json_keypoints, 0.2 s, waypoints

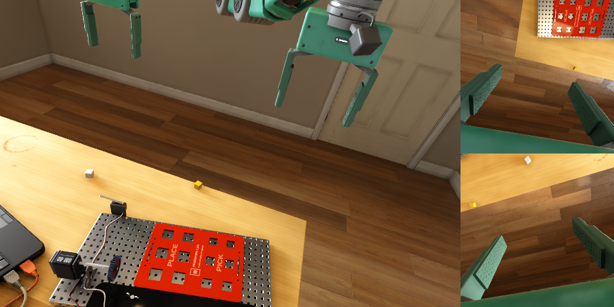R 327 53 297, 0 0 -100, 0 -100 0, 104. L 434 517 329, 0 0 -100, 0 -100 0, 104. Base. Camera 868 480 516, -78 -16 -60, -31 94 15
{"right": {"points": [326.5, 53.2, 416.6, 326.7, 115.2, 296.6, 326.7, -8.8, 296.6]}, "left": {"points": [433.8, 517.4, 449.2, 434.2, 455.5, 329.2, 434.2, 579.5, 329.2]}, "base": [0.0, 0.0, 0.000]}

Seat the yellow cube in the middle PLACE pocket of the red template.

{"right": {"points": [325.5, 53.2, 416.3, 325.5, 115.2, 296.3, 325.5, -8.8, 296.3]}, "left": {"points": [432.8, 517.4, 448.8, 433.1, 455.5, 328.8, 433.0, 579.5, 328.8]}, "base": [50.7, 0.0, 0.000]}
